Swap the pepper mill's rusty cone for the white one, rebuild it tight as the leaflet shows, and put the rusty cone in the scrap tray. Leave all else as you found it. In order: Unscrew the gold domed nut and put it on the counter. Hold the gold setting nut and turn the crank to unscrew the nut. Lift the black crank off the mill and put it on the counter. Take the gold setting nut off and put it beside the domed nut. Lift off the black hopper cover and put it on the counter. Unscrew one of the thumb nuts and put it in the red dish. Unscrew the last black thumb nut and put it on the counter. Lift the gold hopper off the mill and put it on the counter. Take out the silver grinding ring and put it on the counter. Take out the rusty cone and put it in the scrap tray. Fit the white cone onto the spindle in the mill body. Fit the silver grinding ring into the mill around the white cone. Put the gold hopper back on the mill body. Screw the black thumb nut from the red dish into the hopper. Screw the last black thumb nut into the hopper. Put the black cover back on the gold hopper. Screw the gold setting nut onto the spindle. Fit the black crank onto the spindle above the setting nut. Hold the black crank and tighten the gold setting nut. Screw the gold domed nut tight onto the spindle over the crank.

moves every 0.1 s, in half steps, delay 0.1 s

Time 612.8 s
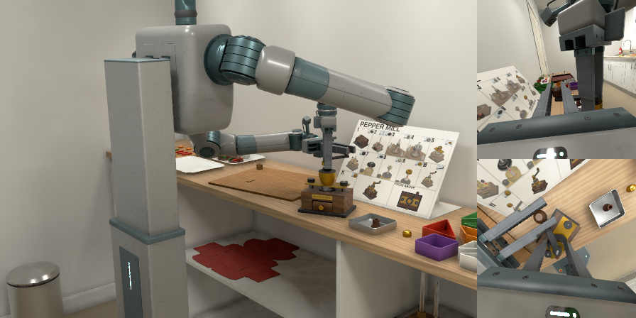C513 R570613711500600500493500400049e601553633 L591601715559500419419501441022e466601772

R497496499502478499500
R497498499502444499500
R497498499500410500500
R499498498500388500500
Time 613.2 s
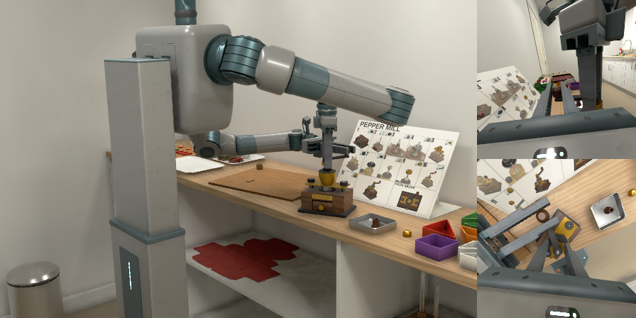C513 R570613712500600500502500400041e602553633 L591601715559500419419501441022e466601772

R499500498500380500500
R497500499500376500500e508472502
R496500498500396500500
R497498499500432500500
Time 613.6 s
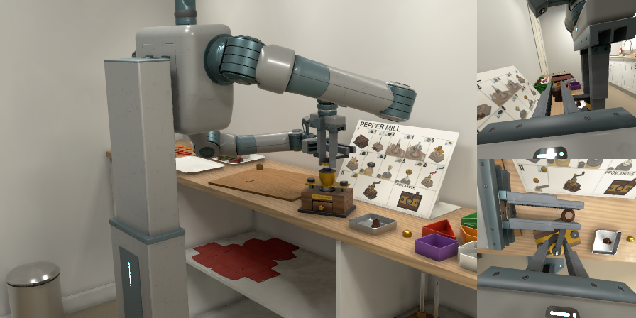C513 R570614712500600500560500420041e603549633 L591601715559500419419500441022e466601772

hold
hold
R497498499500496500477
hold
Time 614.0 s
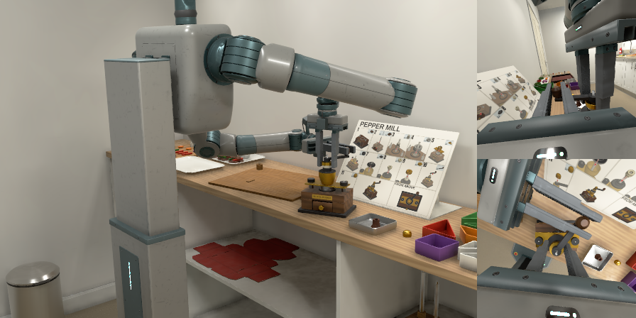C513 R570614712500600500581500441041e603547633 L591601715559500419419500441022e466601772

hold
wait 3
R497498499 L497502499
L498506501
L498508501
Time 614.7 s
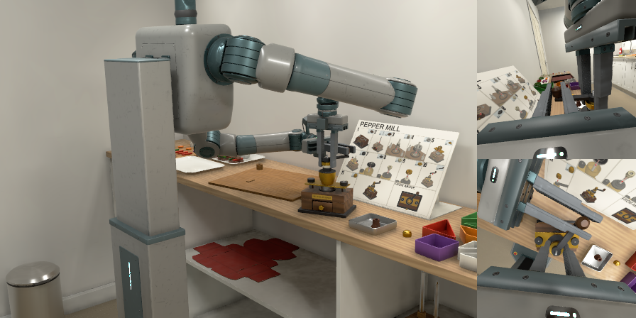C513 R570614712500600500581500441033e603547633 L591601715559500419419501441022e466601772

L498510501
hold
hold
hold
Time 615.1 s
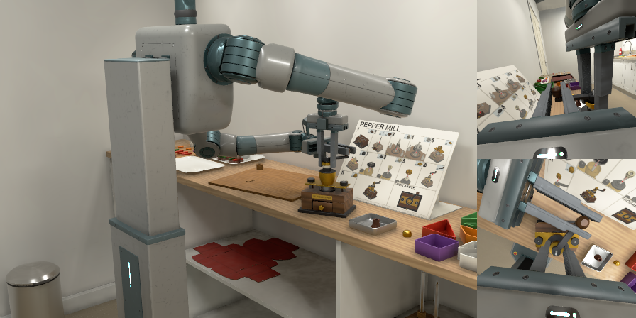C513 R570614712500600500581500441033e603547633 L592602715559499419419500441022e466601771

L496506500
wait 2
R497498499500514500500
R497498499500528500500
R497498499500540500500
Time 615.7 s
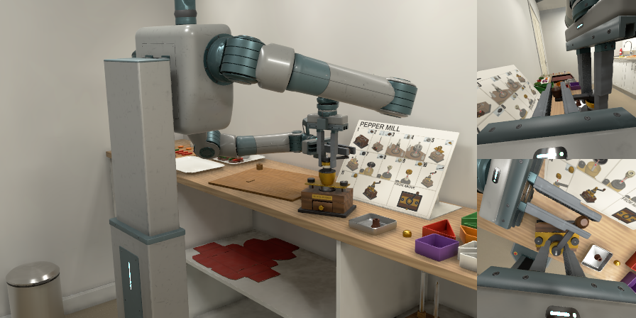C513 R570614712500600500580500440033e603547633 L592602716559499419419499441022e466601771

R497498499500542500500
R497498499500532500500
R497498499500520500500
hold
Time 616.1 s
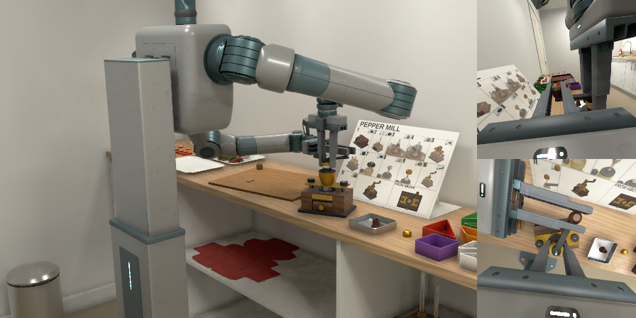C513 R570614711500600500567500426033e603549633 L592602716559499419419499441022e466601771

hold
hold
hold
R497498499500516500500
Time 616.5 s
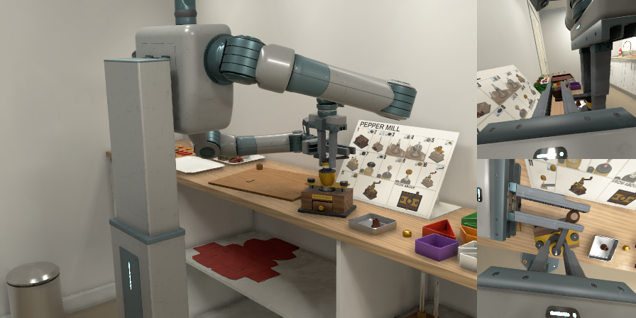C513 R570614711500600500564500423033e603549633 L592602716559499419419500441022e466601771

R496498498500528500500
R496498498501540502500
R496498500501544502500
R496498500501534502500
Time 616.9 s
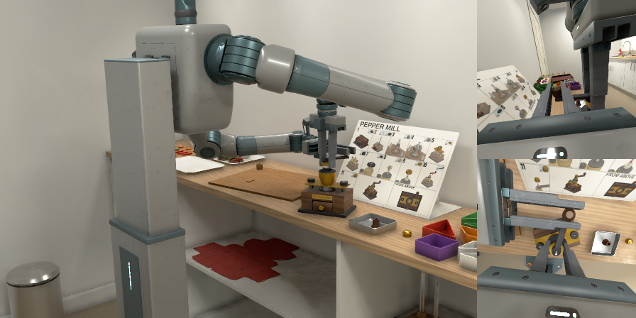C513 R571614711500600500553500415033e603550633 L592602715558499419419500442022e467601771

hold
hold
hold
hold
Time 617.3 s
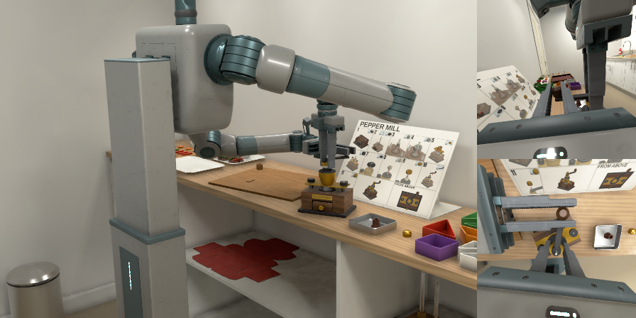C513 R571614711500600500544500410033e602551633 L592602715559499419419500441022e467601771

R496498500501516502500
R495498498501530502500
R495498498501542502500 L496506500
R496496500501544502500e500504500
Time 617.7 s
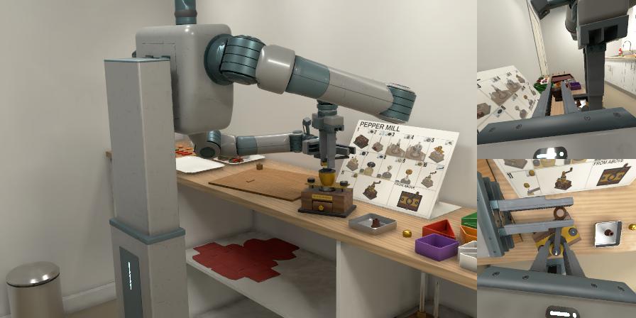C513 R571614711500600500538500408033e602551633 L592602715558499419419500441022e467601771

R496496500501534502500
R496496500501522502500
hold
hold
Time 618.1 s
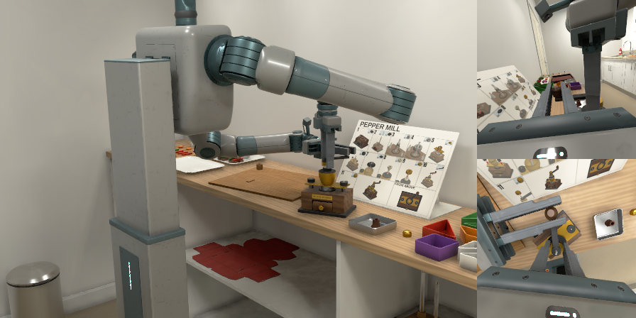C513 R571614711500600500519500402033e602552633 L592602715559499419419500441022e466601771

hold
hold
R494496501501514502500
R494496501501528502500
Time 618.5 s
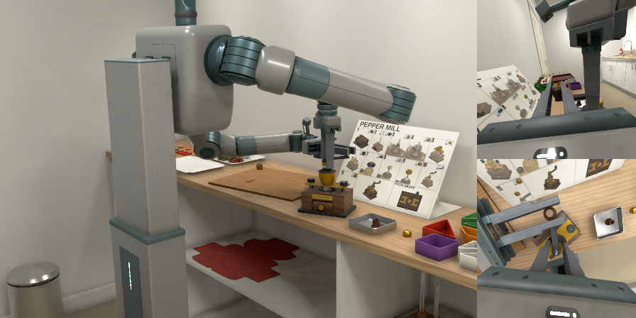C513 R571614711500600500518500402033e602552633 L592602716559499419419500441022e466601772

R494496501501540502500
R494498501501542502500
R494498501501532502500
hold
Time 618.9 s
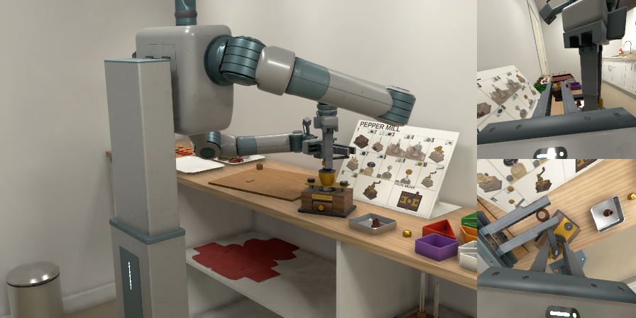C513 R571614711501600500499500400033e602553633 L592602715559499419419500441022e466601771

hold
hold
hold
hold
L495502498
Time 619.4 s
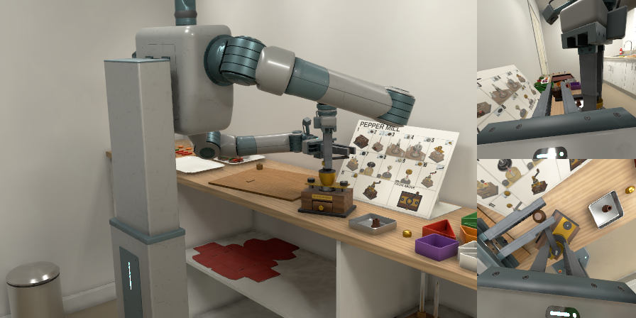C513 R571614711501600499493499400033e602553633 L592602716559500419419500441022e466601772

R495496503 L495500498
L495496498
R494492501 L495494498
R494490501 L495492498
L495490498
R494488501501500502500
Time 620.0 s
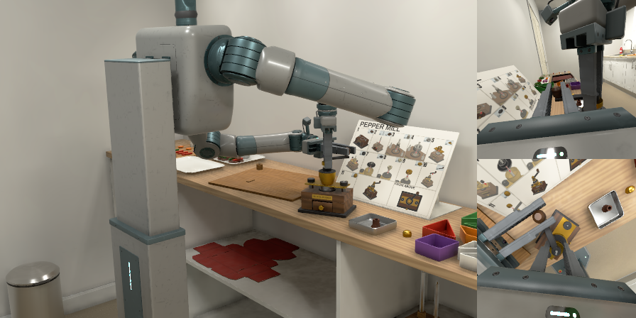C513 R571614711501600499493499400033e602553633 L592602716559500419419501441022e466601772

hold
hold
hold
R497494502
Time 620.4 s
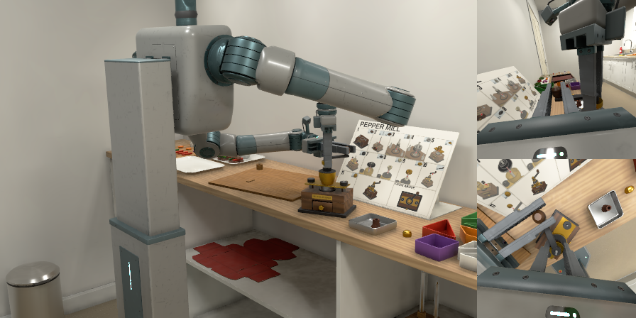C513 R571613711501600499493500400033e602553633 L592601715559500419419501441022e466601772

L496498498
R495498503 L496500498
hold
R494502501
R496502500501500502515
R496502500501500502508
hold
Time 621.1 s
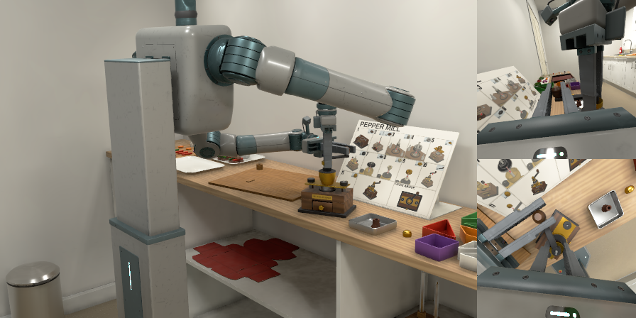C513 R571613711501600499493499400035e602553633 L592601715559500419419501441022e466601772

hold
R497498499501480502500
R498498501501444502500
R498498501500410500500
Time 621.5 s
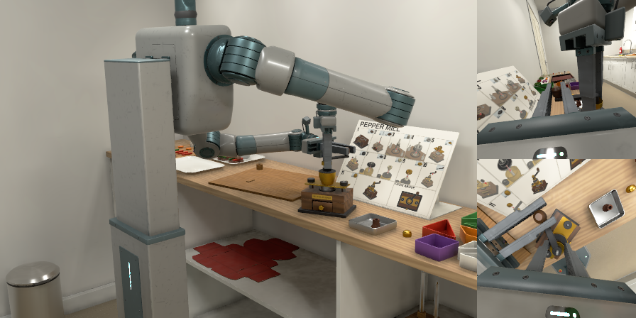C513 R570614711500600500494500400041e602553633 L591601715559500419419501441022e466601772

R498498501500388500500e509472504
R497498499500380500500
R497498499500376500500
R497498499500396500500
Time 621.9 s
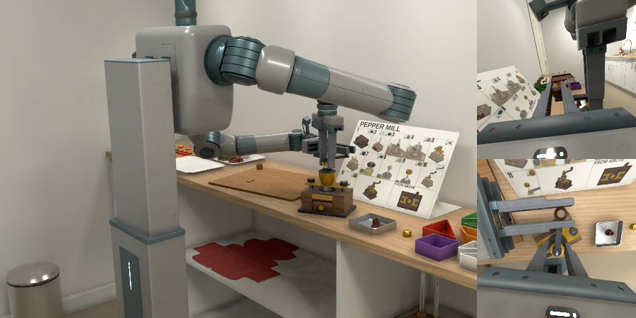C513 R570614712500600500546500411041e603550633 L591601715559500419419501441022e466601772

R497498499500432500500
hold
hold
hold
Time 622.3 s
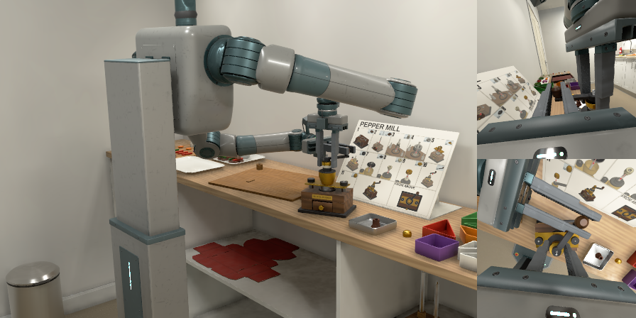C513 R570614712500600500580500440041e603548633 L591601715559500419419501441022e466601772

hold
hold
R497498499502500499477
hold
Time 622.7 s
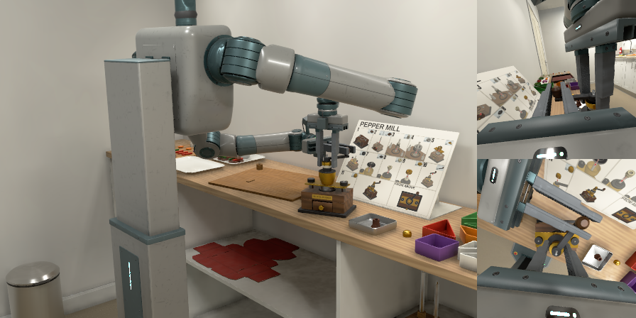C513 R570613711500600500581500441038e603547633 L591601715559500419419501441022e466601772

hold
R497498499
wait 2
L498500501
L498504501
L498506501
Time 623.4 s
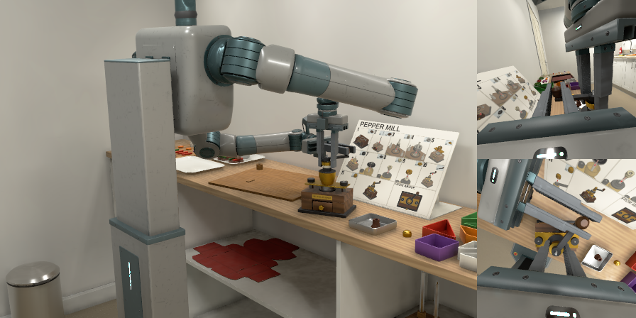C513 R570614711500600500581500441035e603548633 L591601715559500419419501441022e466601772

L498510501
L498510501
L498512501
hold
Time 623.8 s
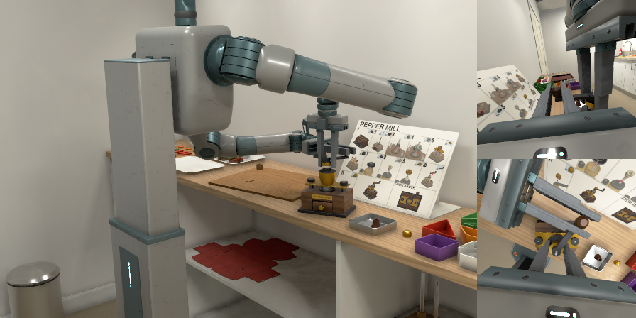C513 R570614712500600500581500441035e603548633 L592602715559499419419499441022e466601772

L498510501
hold
hold
hold
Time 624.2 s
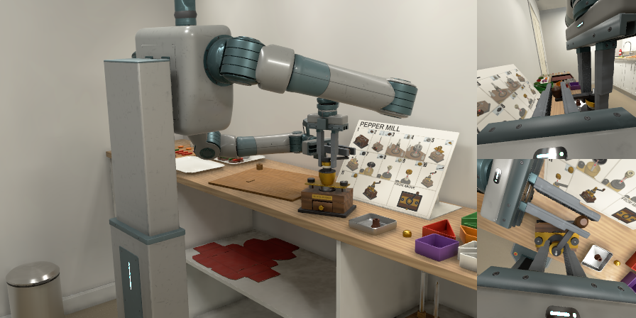C513 R570614712500600500581500441035e603548633 L592603716559499419419499441022e466602771

R497498499500512500500
R497496499500524500500
R497496499500534500500
R496496498500540500500
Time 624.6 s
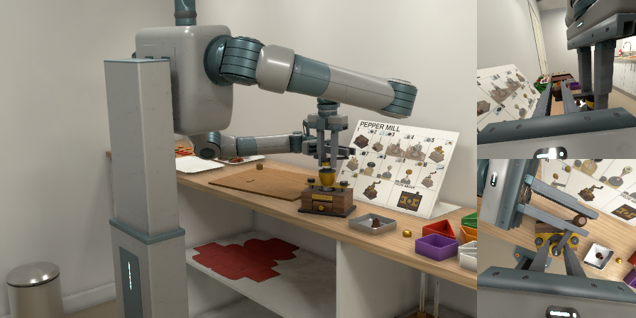C513 R571614711500600500577500436035e603548633 L592603716559499419419499441022e467602771

R496498498500542500500
R495498498500542500500 L497506499
R495498498500532500500
hold
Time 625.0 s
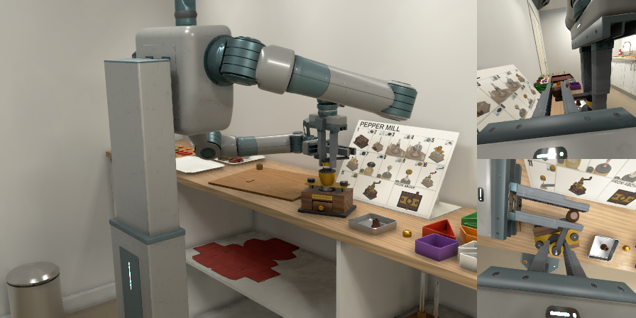C513 R571614711500600500564500423035e603549633 L592603716558499419419499442022e467602771

hold
hold
hold
hold
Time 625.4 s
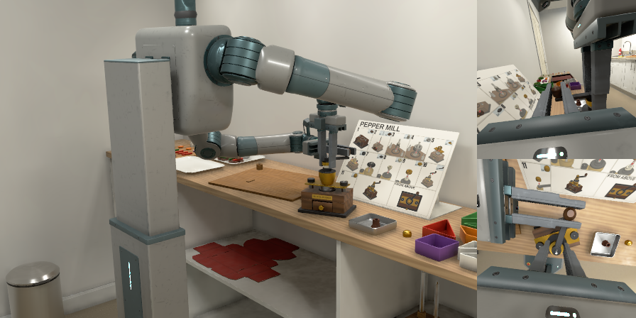C513 R571614711500600500557500418035e603550633 L592603716559499419419500441022e467602771

R497498502500514500500
R497496502500526500500
R497496502501536502500e499502503
R497496502501540502500e498502501
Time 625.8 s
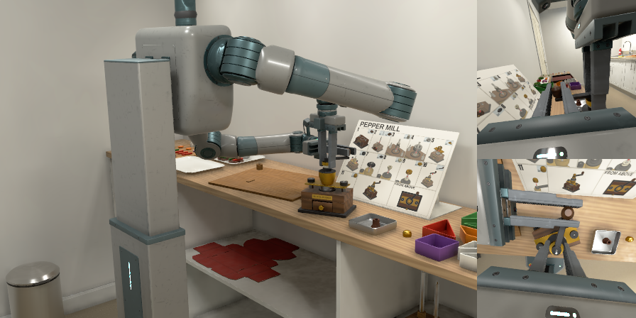C513 R571614711501600500553500415035e603550633 L592603716559499419419500441022e467602771

R497496502501542502500
R496496500500540500500
R496496500500530500500
hold
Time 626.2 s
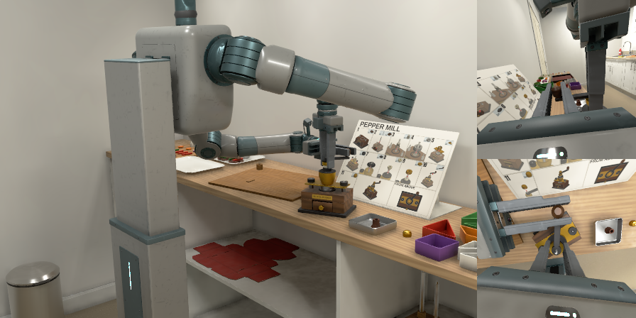C513 R571614711501600500532500405033e602551633 L592603716558499419419499442022e467601771

hold
hold
hold
R496496500501514502500
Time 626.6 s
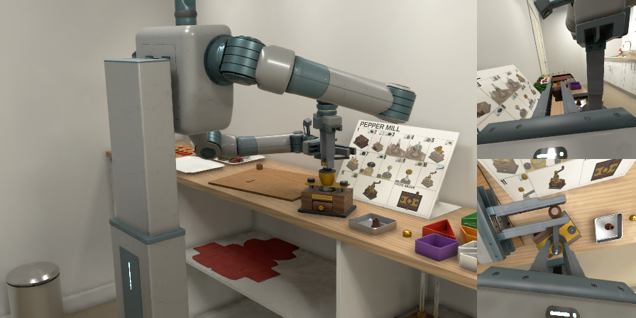C513 R571614711501600500527499404033e602551633 L592603716559499419419500441022e467601771

R496496500501526502500
R496496500501538502500
R496496500501542502500
R496496500503544501500
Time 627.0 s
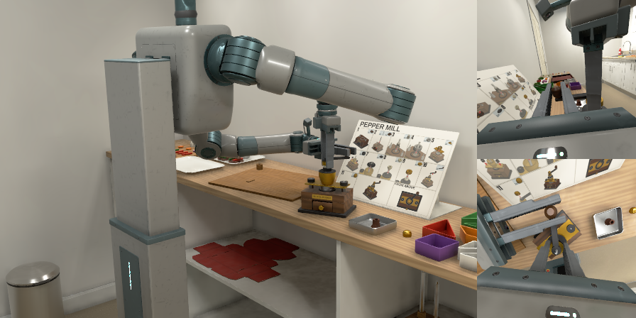C513 R571614711501600499515499401033e602552633 L592603715558499419419500442022e467601771

R496496500503542501500
R496496500503532501500
hold
hold
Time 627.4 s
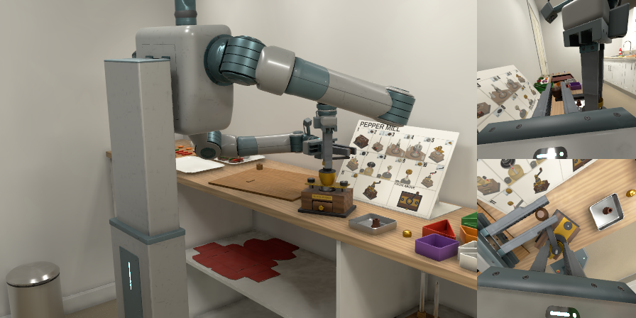C513 R571614711501600499496499400033e602553633 L592603715559499419419500441022e467601771

hold
hold
L493504499
L493500499
L493498499
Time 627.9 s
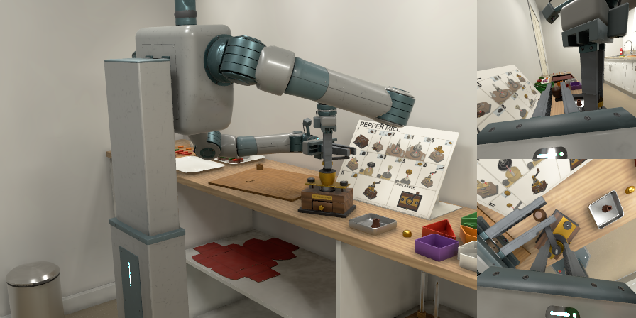C513 R571614711501600499493499400033e601554633 L592603716559499419419500441022e467601771

L492496498
L492492498
R497496502501500502514 L492490498
R497496502501500502511
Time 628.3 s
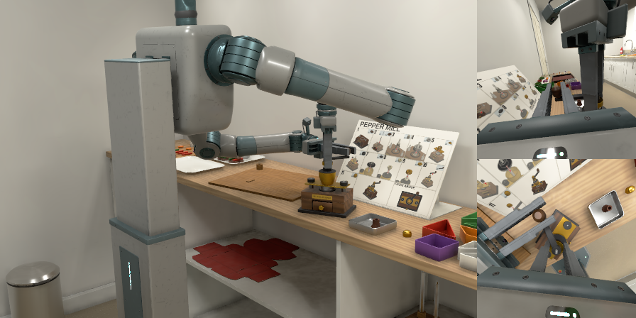C513 R571614711501600499493500400033e602554633 L592602716559500420420501441022e466601771

hold
hold
hold
hold
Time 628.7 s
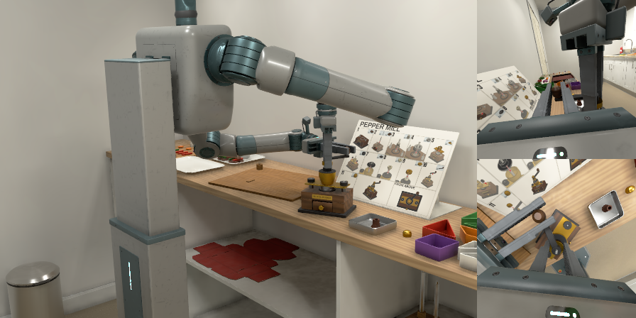C513 R571613711501600499493499400034e601553633 L592601716559500419419501441022e466601772

R497494499
R499470498
R499446498
R499448498
